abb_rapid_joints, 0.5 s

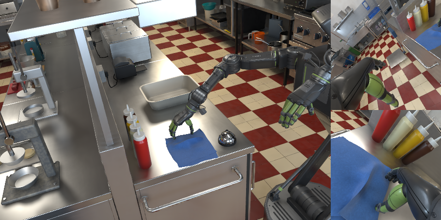R joints 87 32 -100 64 64 -50 50, 682 -224 915, 1 -1 -100, 100 -7 1, 80, tips 15 -1 124, 21 94 125, 4 94 125, -12 95 121, -28 96 107. L joints 124 63 -81 113 91 -96 50, 423 271 1230, 0 0 -100, -100 0 0, 96, tips 15 12 123, 21 -106 124, 4 -106 125, -13 -107 122, -28 -104 102. Torso joints 429. Camera 1050 969 1836, -20 -83 -52, -94 31 -12
T_ROB_R: MoveAbsJ [87.0,31.7,-100.3,64.4,64.0,-50.2,49.5], vmax, fine, tool0;
T_ROB_R: g_MoveTo 80.0;
T_ROB_R: Set_thumb [15.2,-0.8,124.4];
T_ROB_R: Set_index [20.7,94.2,125.0];
T_ROB_R: Set_middle [4.2,94.3,125.3];
T_ROB_R: Set_ring [-12.5,95.5,121.3];
T_ROB_R: Set_little [-28.2,95.9,106.7];
T_ROB_L: MoveAbsJ [123.8,63.4,-81.2,113.0,90.9,-96.1,49.6], vmax, fine, tool0;
T_ROB_L: g_MoveTo 96.0;
T_ROB_L: Set_thumb [15.1,12.0,123.1];
T_ROB_L: Set_index [21.1,-105.6,124.2];
T_ROB_L: Set_middle [4.0,-106.2,125.3];
T_ROB_L: Set_ring [-12.6,-106.9,121.5];
T_ROB_L: Set_little [-28.1,-104.4,102.2];
Set_torso [429.2];

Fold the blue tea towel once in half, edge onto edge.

T_ROB_R: MoveAbsJ [87.9,24.8,-102.4,63.2,62.4,-52.0,56.2], vmax, fine, tool0;
T_ROB_R: g_MoveTo 79.0;
T_ROB_R: Set_thumb [16.7,-0.2,124.5];
T_ROB_R: Set_middle [3.6,94.3,126.1];
T_ROB_R: Set_ring [-12.5,95.3,121.3];
T_ROB_L: MoveAbsJ [123.8,63.3,-81.2,112.9,90.9,-96.1,49.6], vmax, fine, tool0;
